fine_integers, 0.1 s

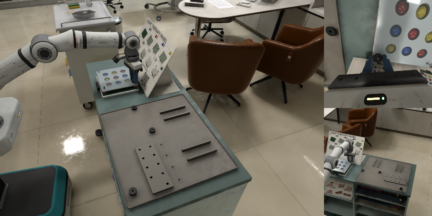R 785 113 69, 0 0 -100, -38 93 0, 27. Base. Camera 691 -918 781, 18 73 -66, 97 -22 1
78507,11264,6948,6060,-30807,-24,2685,0,0,0

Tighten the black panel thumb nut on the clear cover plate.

78594,11151,7014,6051,-30760,93,4185,-22,0,1
